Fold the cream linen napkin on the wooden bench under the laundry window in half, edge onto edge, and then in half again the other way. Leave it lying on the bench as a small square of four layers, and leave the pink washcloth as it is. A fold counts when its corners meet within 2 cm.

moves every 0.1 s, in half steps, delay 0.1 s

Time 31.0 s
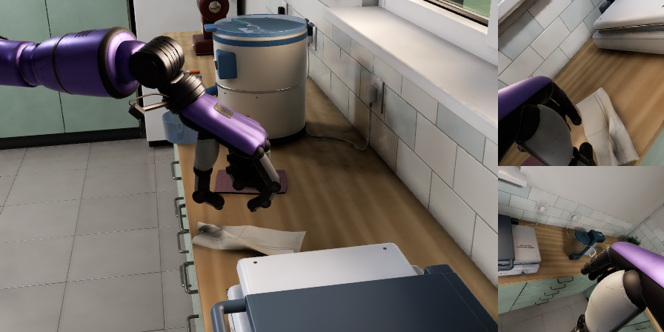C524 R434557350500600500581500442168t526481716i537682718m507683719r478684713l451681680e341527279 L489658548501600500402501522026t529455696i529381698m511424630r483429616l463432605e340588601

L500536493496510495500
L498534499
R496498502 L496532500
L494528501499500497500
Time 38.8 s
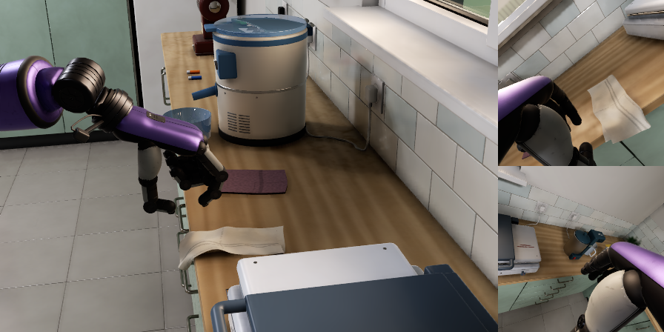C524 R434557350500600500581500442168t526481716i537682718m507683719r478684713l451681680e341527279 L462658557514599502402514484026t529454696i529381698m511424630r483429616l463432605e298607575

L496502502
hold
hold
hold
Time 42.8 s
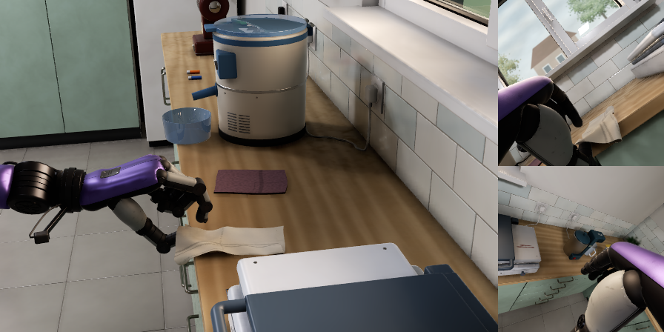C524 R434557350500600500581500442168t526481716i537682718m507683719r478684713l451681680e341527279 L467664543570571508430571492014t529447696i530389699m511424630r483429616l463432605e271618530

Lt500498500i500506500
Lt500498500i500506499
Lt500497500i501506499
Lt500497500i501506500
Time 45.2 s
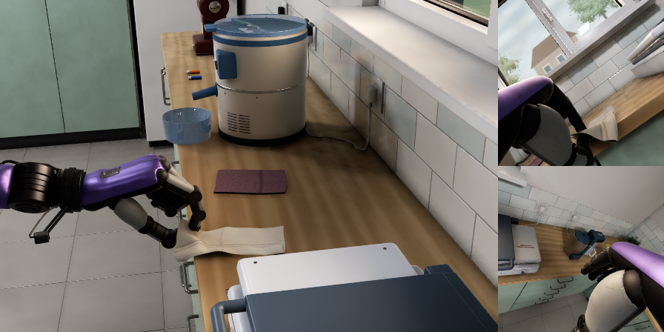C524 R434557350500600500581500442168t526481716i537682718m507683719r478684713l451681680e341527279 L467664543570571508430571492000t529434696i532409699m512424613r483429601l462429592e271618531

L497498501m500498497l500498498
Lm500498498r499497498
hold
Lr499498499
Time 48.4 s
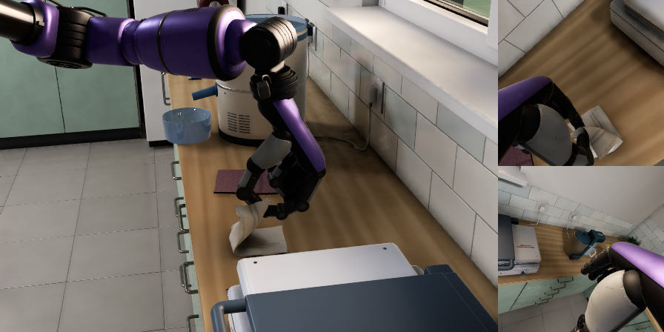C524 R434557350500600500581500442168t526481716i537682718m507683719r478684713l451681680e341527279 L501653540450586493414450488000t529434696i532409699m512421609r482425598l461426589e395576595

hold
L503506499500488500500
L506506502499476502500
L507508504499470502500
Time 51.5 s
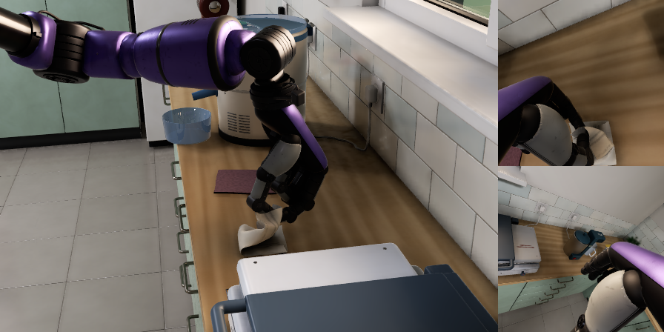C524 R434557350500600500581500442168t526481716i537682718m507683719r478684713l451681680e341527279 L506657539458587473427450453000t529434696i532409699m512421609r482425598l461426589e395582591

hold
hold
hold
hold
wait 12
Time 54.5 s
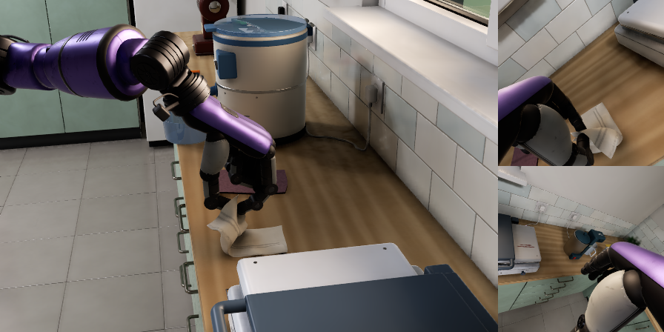C524 R434557350500600500581500442168t526481716i537682718m507683719r478684713l451681680e341527279 L487652540499600500401499487000t529434696i532409699m512421609r482425598l461426589e342592599

L448510503503508469500e399512484
L449512506501502465500e395508479
L450518504499500464500e395512467
L451524502501500465500e397526449
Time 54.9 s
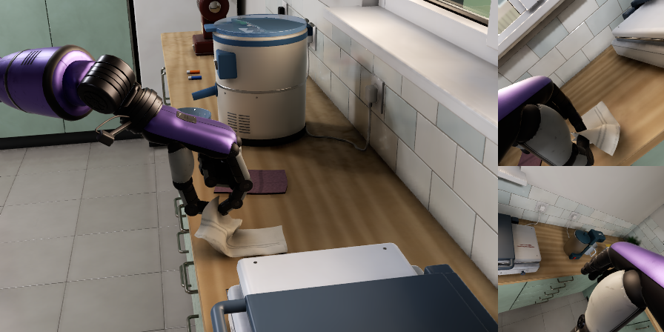C524 R434557350500600500581500442168t526481716i537682718m507683719r478684713l451681680e341527279 L478654541527596503404527492000t529434696i532409699m512421609r482425598l461426589e313592594

L456526503501500465500e403538432
L458526502500498467500e410548417
L463526503500498469500e422556406
L468524501501498472500e436562396
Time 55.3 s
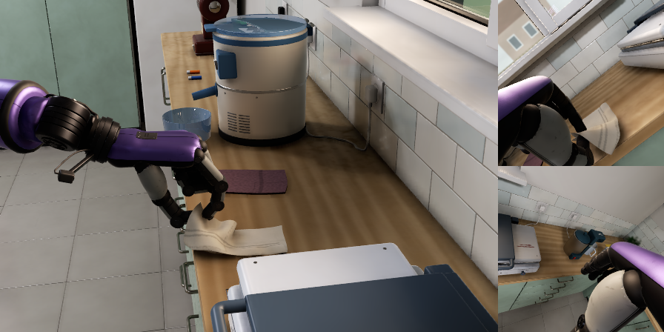C524 R434557350500600500581500442168t526481716i537682718m507683719r478684713l451681680e341527279 L472657542548588504412548493000t529434696i532409699m512421609r482425598l461426589e288599577

L470524502500498474500e445564385
L475522503501498477500e457566376
L477522502499498478500e471568370
L482522503499496478500e483568362
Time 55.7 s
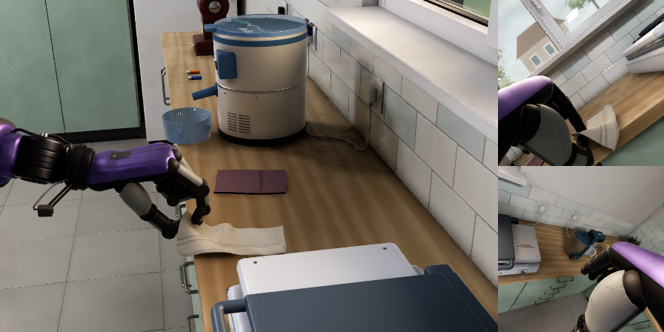C524 R434557350500600500581500442168t526481716i537682718m507683719r478684713l451681680e341527279 L467661543563577506423564494000t530434696i532409699m512421609r482425598l461426589e273609551

L481522500501496484500e494560374
L488516497500498493500e507538429
Le517518485
hold
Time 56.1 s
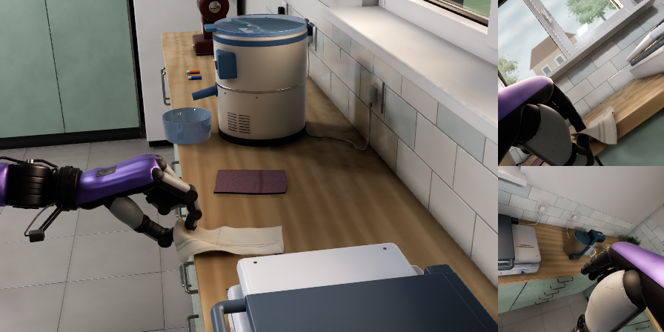C524 R434557350500600500581500442168t526481716i537682718m507683719r478684713l451681680e341527279 L465663542571570507430571494000t530434696i532409699m512421609r482425598l461426589e270616532

hold
hold
hold
hold
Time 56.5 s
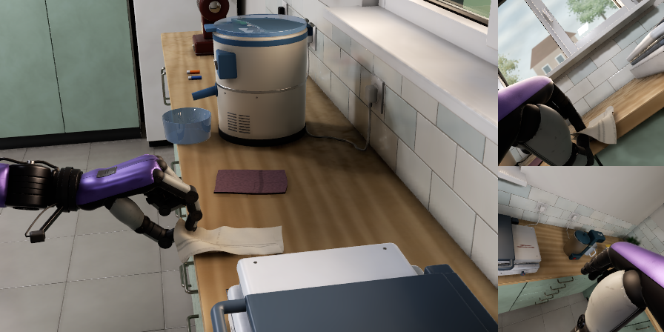C524 R434557350500600500581500442168t526481716i537682718m507683719r478684713l451681680e341527279 L465664543570571507429570493000t530434696i532409699m512421609r482425598l461426589e270616533

Lt502485493i503514491m500501502r500500501l501501501
L497498501t500500497i499496497m500502508r500500505l501501503e518508513
Lt499517502i497479499m499502516r500503513l502506509e518508513
Lt499521501i497478500m499500512r500504514l501503508
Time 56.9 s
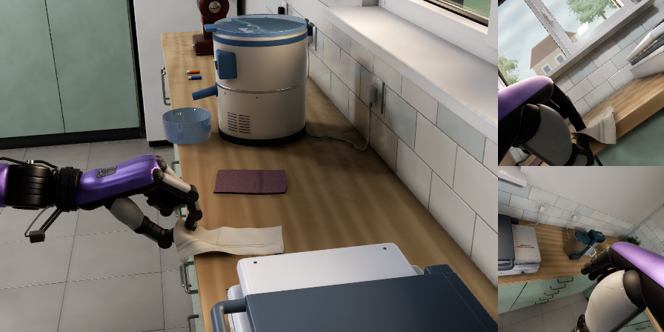C524 R434557350500600500581500442168t526481716i537682718m507683719r478684713l451681680e341527279 L465664542570571507429570493007t529443696i531395697m511424622r483428608l463431596e270616533

Li497482501m500500508l500501505
Li498490500m500500504r500501505l500500503
Lt500502500i499495500m500500504l501500503
Lt500500499m500500503l501500503
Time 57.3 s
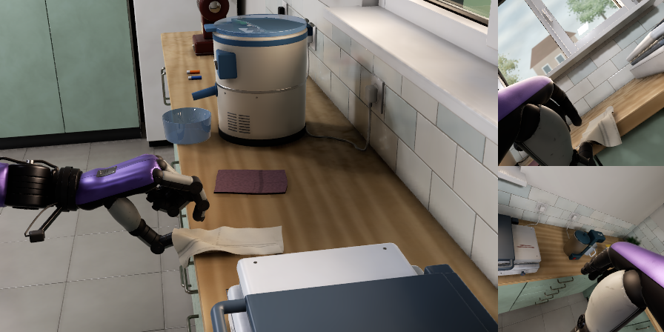C524 R434557350500600500581500442168t526481716i537682718m507683719r478684713l451681680e341527279 L465664542570571507429570493026t529455696i529382698m511424628r483430615l462431601e270616533

Ll501500503e517508511
L494498501e514506511
L493498500l501501502e511506512
L490498501e511504512
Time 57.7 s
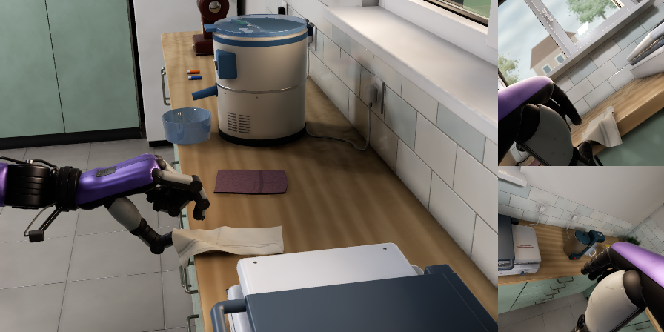C524 R434557350500600500581500442168t526481716i537682718m507683719r478684713l451681680e341527279 L464663542570571507429570493026t529454695i529381698m511424630r483430616l463432604e269615533

L490498501e511504509
L490496501e509504508
L488498500e507504507
L484498499e506504506
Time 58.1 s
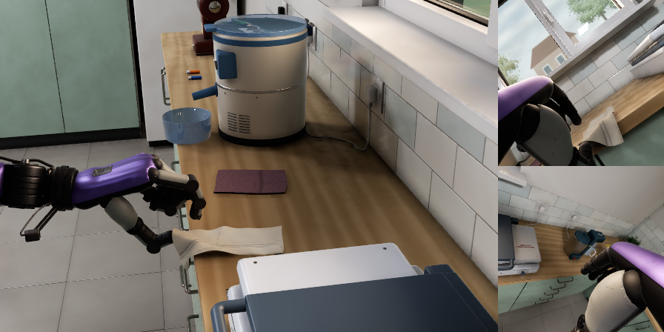C524 R434557350500600500581500442168t526481716i537682718m507683719r478684713l451681680e341527279 L463663542570571507429570493026t529454695i529381698m511424630r483430616l463432604e267614532

L482498498e503502502
L482498498e503502502
L487488501499500502500e507486549
L492478505498500511500e516458621
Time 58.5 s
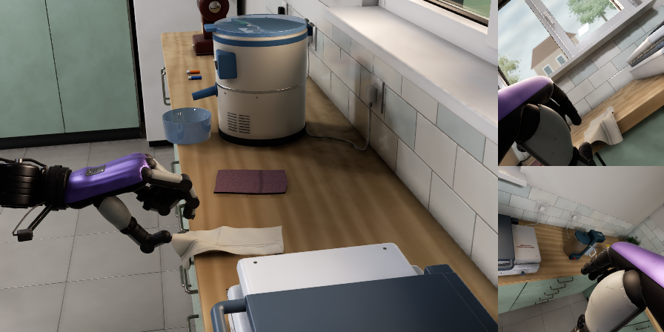C524 R434557350500600500581500442168t526481716i537682718m507683719r478684713l451681680e341527279 L459661542569572507428569492026t529454695i529381698m511424630r483430616l463432604e264612532

L498466503498500515500e530438666
L496468500497500519500e545430677
L497470501498502522500e559434665
L500472500497502524500e577434659
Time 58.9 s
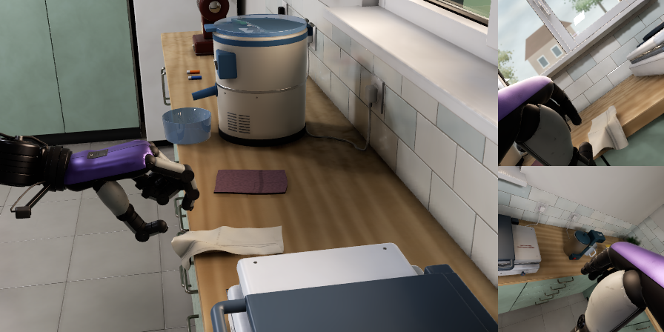C524 R434557350500600500581500442168t526481716i537682718m507683719r478684713l451681680e341527279 L458656542560580507421560490026t529454695i529381698m511424630r483430616l463432604e268598561

L503474499497502527500e594436651
L505476503498502529500e608440639
L508476505497502531500e622446629
L513476506496502533500e633452615
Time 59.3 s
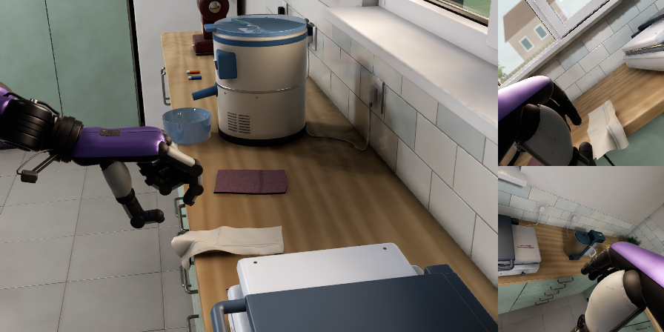C524 R434557350500600500581500442168t526481716i537682718m507683719r478684713l451681680e341527279 L458652542541591504410541488026t529454695i529381698m511424630r483430616l463432604e284582588

L515476507498502534500e639464595
L517478511498502534500e642474575
L521480511498502534500e642490559
L525482513498500534500e645502544
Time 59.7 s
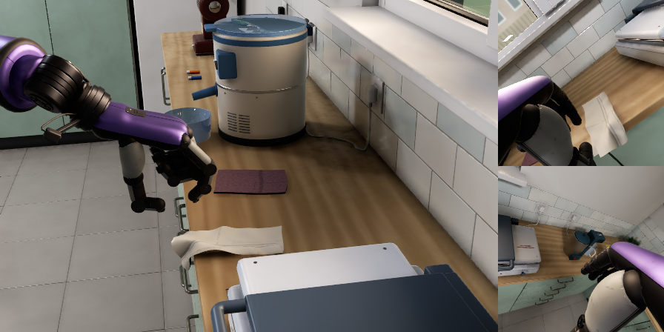C524 R434557350500600500581500442168t526481716i537682718m507683719r478684713l451681680e341527279 L460649544516599501402516488026t529454695i529381698m511424630r483430616l463432604e306573604

L528484515498500534500e646514531
L532488517498500534500e648522520
L533492519498500534500e649524511
L526492514499498521500e616518504
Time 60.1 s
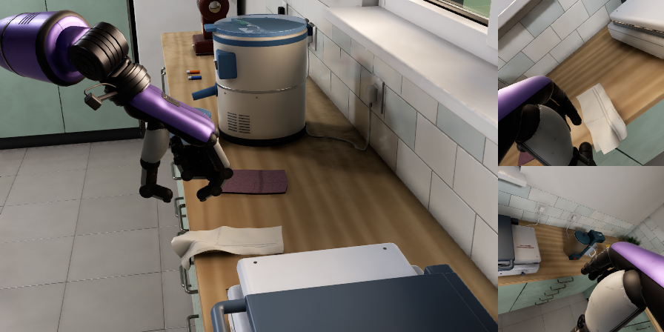C524 R434557350501600500581500442168t526481716i537682718m507683719r478684713l451681680e341527279 L465648546487599497402487488026t529454695i529381698m511424630r483430616l463432604e329575608

L514492509500498507500e570508502
Le540506500
hold
L502500501
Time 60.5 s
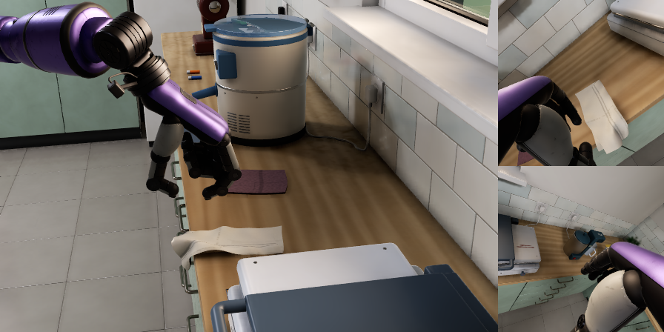C524 R434557350500600500581500442168t526481716i537682718m507683719r478684713l451681680e341527279 L465647547485599498402485488026t529454695i529381698m511424630r483430616l463432604e333576608

L519522496
L540548490
L542560489e574546480
L536554492e555562469
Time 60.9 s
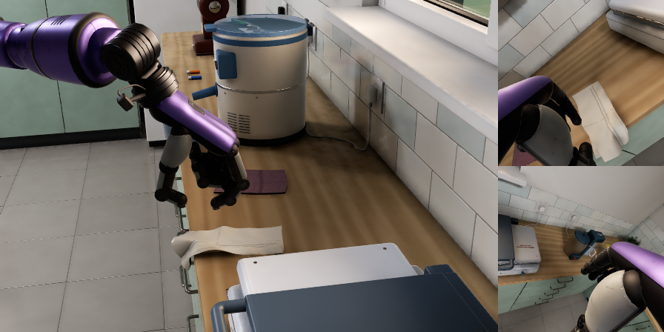C524 R434557350500600500581500442168t526481716i537682718m507683719r478684713l451681680e341527279 L473657545484599498402484488026t529454695i529381698m511424630r483430616l463432604e341580606

L518546495e536548473
L506538499
L497534501
L499528502
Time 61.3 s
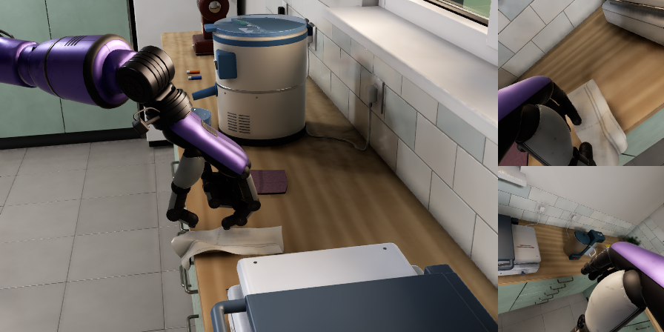C524 R434557350500600500581500442168t526481716i537682718m507683719r478684713l451681680e341527279 L474665544485599498402485488026t529454695i529381698m511424630r483430616l463432604e342586602

L499518502
hold
hold
L500502504
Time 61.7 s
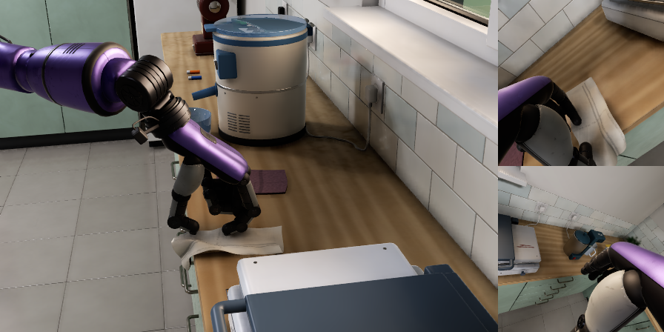C524 R434557350500600500581500442168t526481716i537682718m507683719r478684713l451681680e341527279 L475667544486599498402486487025t529454695i529382697m511424630r483430616l463432604e341587601

L505504508
L506502509
L508502510
L508502510i499497502
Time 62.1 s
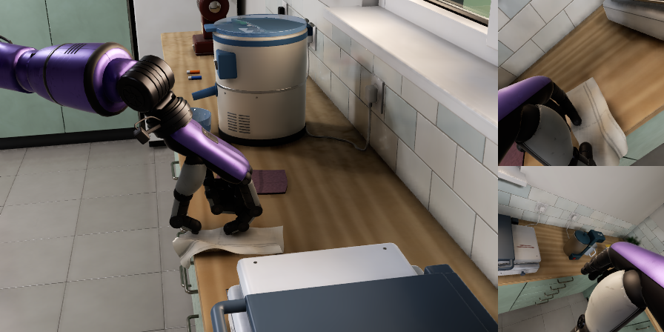C524 R434557350500600500581500442168t526481716i537682718m507683719r478684713l451681680e341527279 L476667545486599498402486487025t529454695i529383697m511424630r483430616l463432604e341587602

L508502510
hold
L500502504i499496502
hold
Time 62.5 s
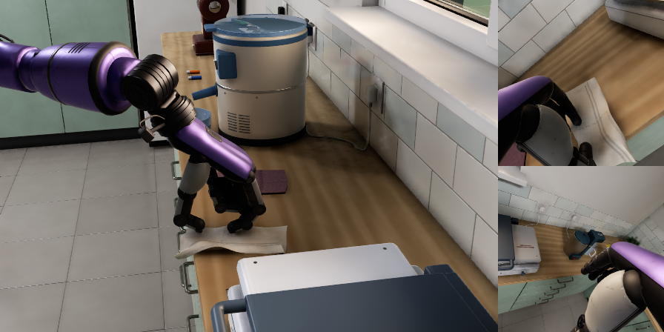C524 R434557350500600500581500442168t526481716i537682718m507683719r478684713l451681680e341527279 L478667546486599498402486488025t529454695i529382697m511424630r483430616l463432604e342587602

Li499496502
hold
L499496502
L499476502i499496502
L493454503
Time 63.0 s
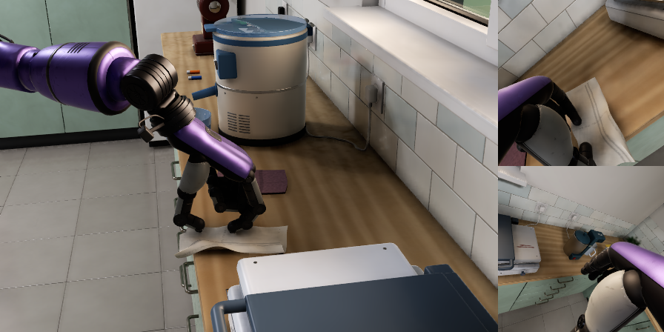C524 R434557350500600500581500442168t526481716i537682718m507683719r478684713l451681680e341527279 L477666546487599498402486487026t529454695i528380699m511424630r483430616l463432604e342587602

L483440504i500501499
L469438509i501503498e515478514
L449440513e494490506
L445448515e485524486
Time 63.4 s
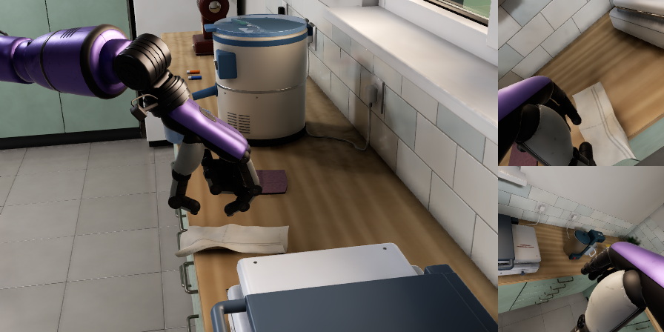C524 R434557350500600500581500442168t526481716i537682718m507683719r478684713l451681680e341527279 L473653548488599498402487487026t529454695i529380698m511424630r483430616l463432604e335584603

L463470510e508528484
Le537510497
hold
hold
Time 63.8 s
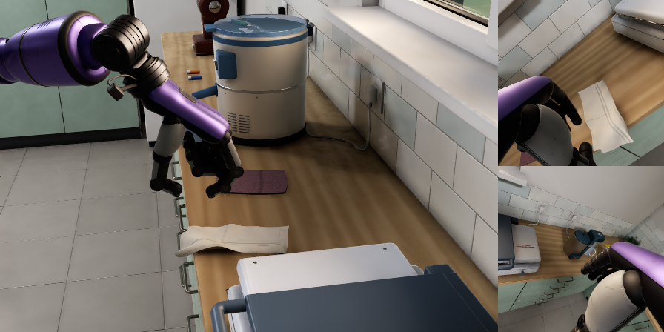C524 R434557350500600500581500442168t526481716i537682718m507683719r478684713l451681680e341527279 L467648549488599498402488487026t529454695i529381698m511424630r483430616l463432604e330588600

hold
hold
L497496501
hold
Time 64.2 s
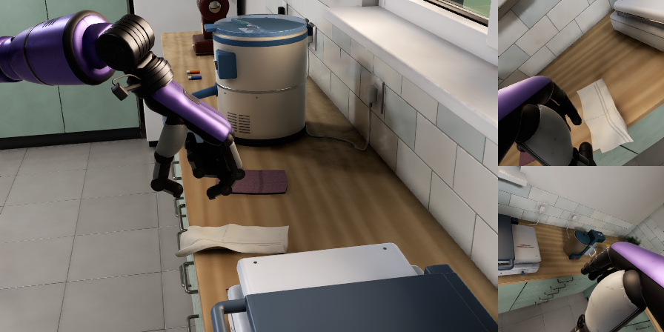C524 R434557350500600500581500442168t526481716i537682718m507683719r478684713l451681680e341527279 L467648549486599498402486487026t529454695i529381698m511424630r483430616l463432604e332588601

hold
hold
L508520505500514493500i500501500
L519542507500528486500t500496500i500505500
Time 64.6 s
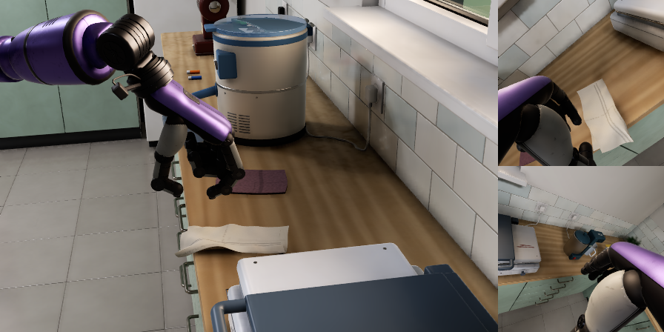C524 R434557350500600500581500442168t526481716i537682718m507683719r478684713l451681680e341527279 L468648549487599498402487488026t529454695i529381698m511424630r483430616l463432604e331588601

L518552509497534482500
L514548509497534479500i500505500e477524481
L507542507498530477500i500501500e471542467
L502538504497526479500t501495499i501504498m500500498r500500498l500499498e475536472
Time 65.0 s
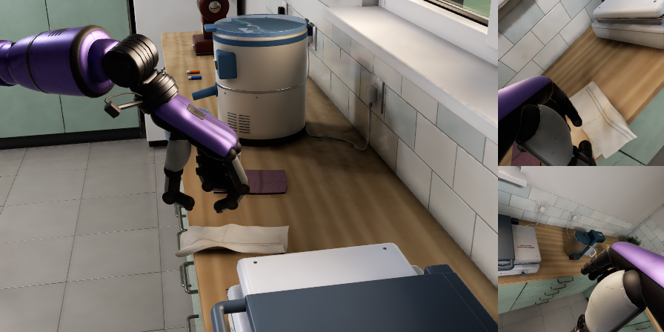C524 R434557350500600500581500442168t526481716i537682718m507683719r478684713l451681680e341527279 L473659551497600500401497515019t529450695i529386698m511424630r483430616l463432604e324589599

L498536503498514485500t500498500i500502500m500500501r500500499l500499500
L496534502498504492500t500497500i500504499m500500499r500500499l500500499
L497530501t500493499i501508498m500500495r500499495l501499496
L497524501t500499500i500502500m499500500r500500501l501500501
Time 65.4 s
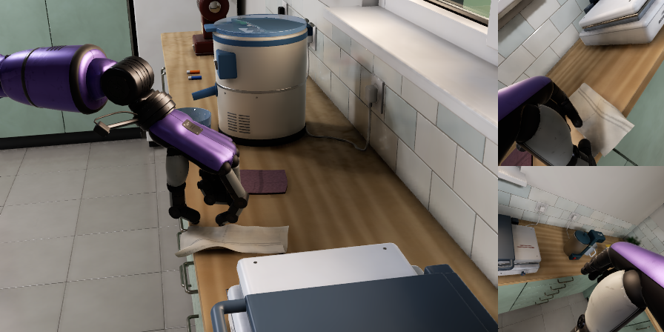C524 R434557350500600500581500442168t526481716i537682718m507683719r478684713l451681680e341527279 L474666551505600499403505525014t529447695i530389697m511424628r483430614l462431603e320592596

L497514501t500503501i499497501m499500503
Li499495502
L496506502t500505502i499496502m500499502
hold
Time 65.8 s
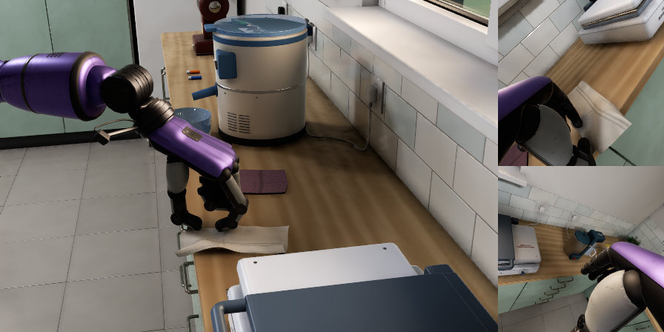C524 R434557350500600500581500442168t526481716i537682718m507683719r478684713l451681680e341527279 L474668551505600498403506524012t529445694i530389697m511424630r483430616l463431604e319592596

Lt500505502
Lt500506503i499497502
L496506502501500503500
L496508502501500506500i499497502
L496510502501500506500t500506502i499497501
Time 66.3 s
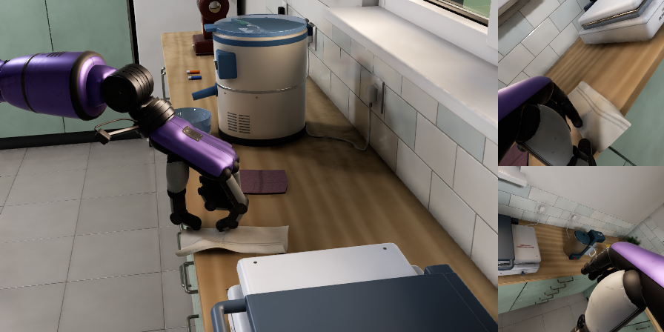C524 R434557350500600500581500442168t526481716i537682718m507683719r478684713l451681680e341527279 L474668551504600499403504524015t529447696i530389698m511424630r483430616l463431604e320592596

hold
L493510503501500503500i499496502
hold
hold
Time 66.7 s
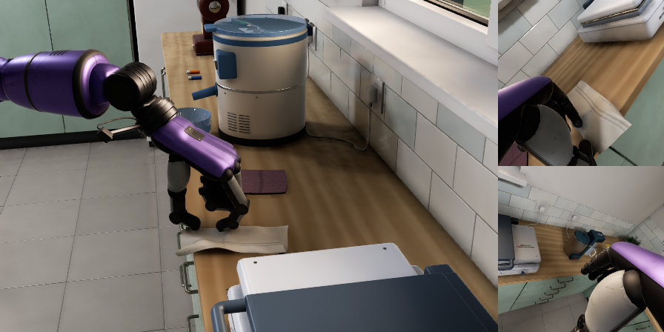C524 R434557350500600500581500442168t526481716i537682718m507683719r478684713l451681680e341527279 L474668551503600499403503524017t530449696i530388697m511424630r483430616l463431604e321592596

L497510505502490501500t500505501i499495502
L500510507502478501500t499507501i498492502
L501508510502474501500t499507501i498491502
L501508510502476501500
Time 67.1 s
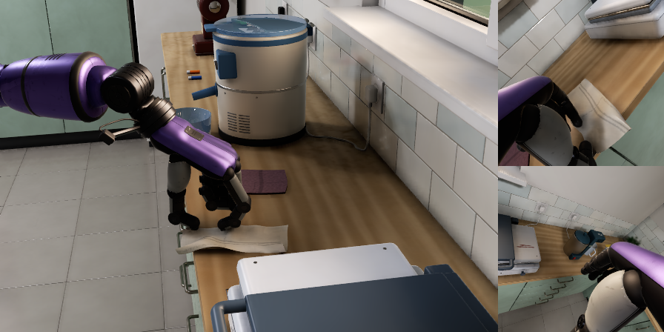C524 R434557350500600500581500442168t526481716i537682718m507683719r478684713l451681680e341527279 L474668552503600499401503511023t529453696i529384698m511424630r483430616l463431604e320598592

L498510506502486501500t499505501i499498501
L497510505t500497500i501506499m500500497r500500497l500500498
Lt501491498i502511497m500501494r500500495l501500496
Lt501487497i502514495m500501494r500500495l501499496
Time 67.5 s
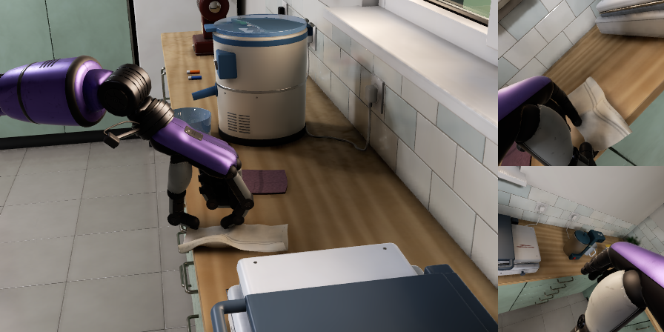C524 R434557350500600500581500442168t526481716i537682718m507683719r478684713l451681680e341527279 L475668552503600500400503505018t529451695i530389696m511424626r483430613l463431602e320600589

Li501510498m500500494r500500495l501499496
L497504501500500500500t500497500i500503501m500500494r500500495l501499496
Lt500501501m500500495r500499495l501499496
Li500500502m500500495r500499495l500499496
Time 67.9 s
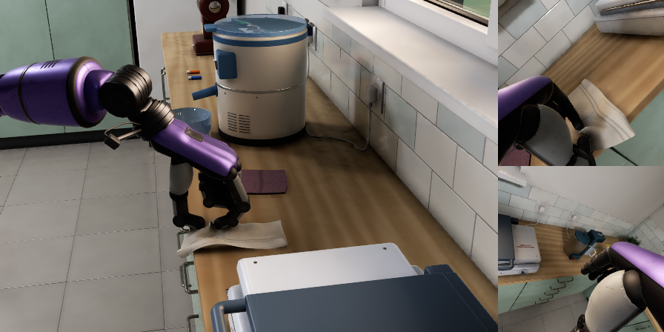C524 R434557350500600500581500442168t526481716i537682718m507683719r478684713l451681680e341527279 L475669552502600500400502505005t530442693i531397695m511425618r483430607l463430596e320601589

Lt500500501m500500495r499499495l500499496
Lt500500502i500499503m500498496r499499496l500499496
L505502503m500498500r499497499l500500499
L517502503i499499502m500499504r500498503l501501503
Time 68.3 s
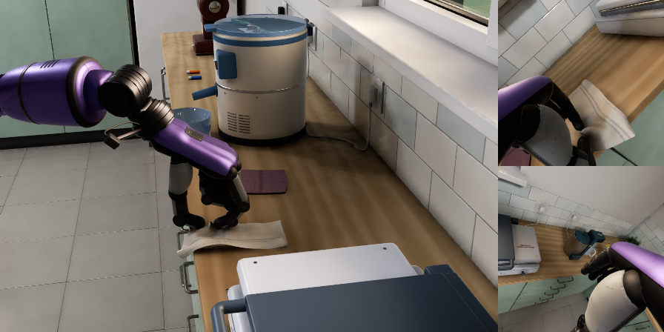C524 R434557350500600500581500442168t526481716i537682718m507683719r478684713l451681680e341527279 L475668552503600500400503505005t530442695i531399696m511423613r482428602l462428592e320601589

L527504505i499500501m500501507r500500505l501502505
L530504505m500501507r500501505l501501505
L532504506i500499502m500500506r500501505l501501504
L530504505m500500505r500501504l501501503
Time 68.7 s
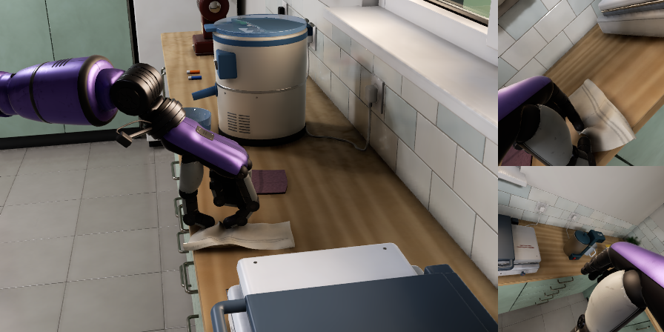C524 R434557350500600500581500442168t526481716i537682718m507683719r478684713l451681680e341527279 L483668553502600500400502505004t530443695i531400696m511424622r483428609l463431599e327601590

L520504506m500500504r500501503l501501503
Lt499499500r500501502
Li499498502m500500502r500500502l500500502
hold
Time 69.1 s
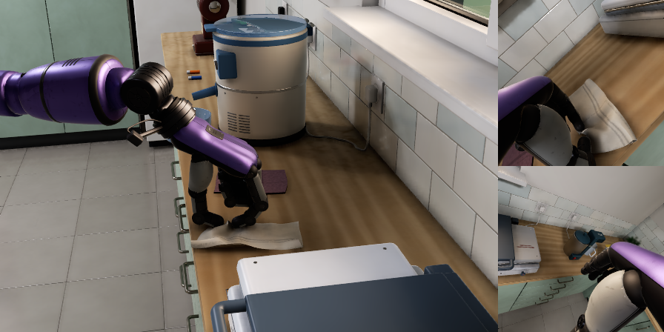C524 R434557350500600500581500442168t526481716i537682718m507683719r478684713l451681680e341527279 L484668553502600500400502505003t529442695i532400696m511424626r483429612l463432601e330601591

Lt500499500m500499502r500500501
hold
Li499499501r500500501l501500501
L496500502i499498501
L497488505t500503501i499494502m499500501r500500501
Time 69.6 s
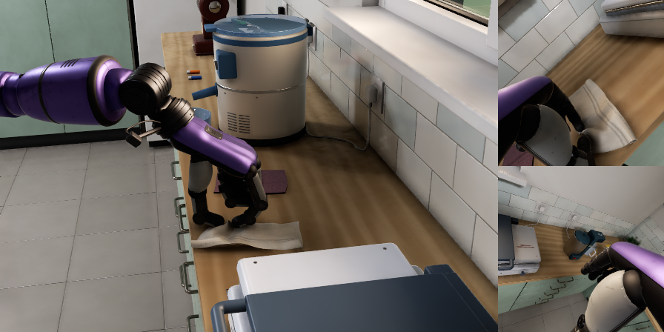C524 R434557350500600500581500442168t526481716i537682718m507683719r478684713l451681680e341527279 L484668553503600500400503505003t529441695i531400697m512424627r483429613l463432603e330601590

L498472506t500509500i498486501m499500502r500500502l500500501
L497460505498498503500t500513501i498484500m499500502l500500502
L493454503500494507500i498488500m500500502
L483452504501488513500t499505500
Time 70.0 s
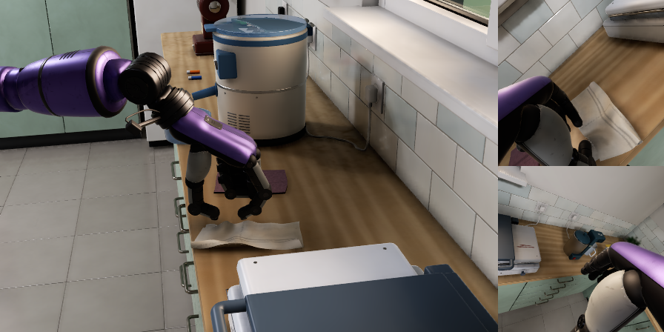C524 R434557350500600500581500442168t526481716i537682718m507683719r478684713l451681680e341527279 L483659554500600500400500502025t529454696i529382698m511424630r483429615l463432604e331600592

L473448505500482519500
L459442505499480521500
L455444505499482521500
L470466502500490514500
